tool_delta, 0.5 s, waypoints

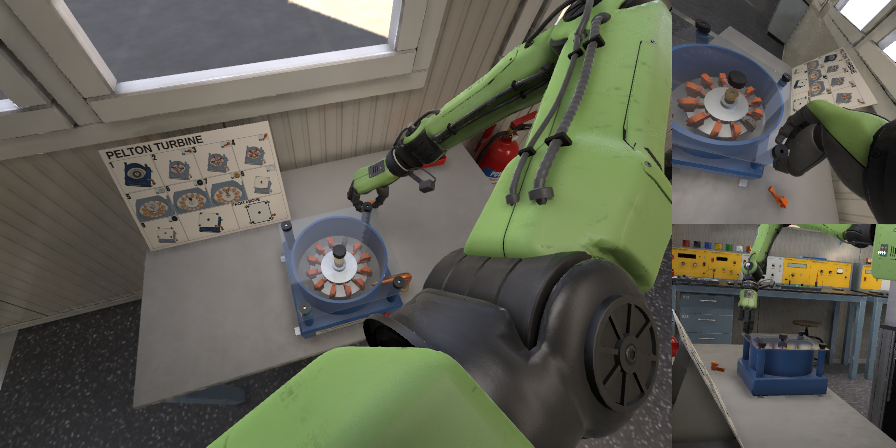R 81 585 433, 5 100 5, -100 5 1, 21, tips 14 30 125, 25 65 126, 6 66 126, -10 43 56. Base. Head -37 57. Camera 765, 0 84 54, 100 0 0

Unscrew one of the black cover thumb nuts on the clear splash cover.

R500500500500500500519t501490499i499509499m500508499r500498507 B500500500
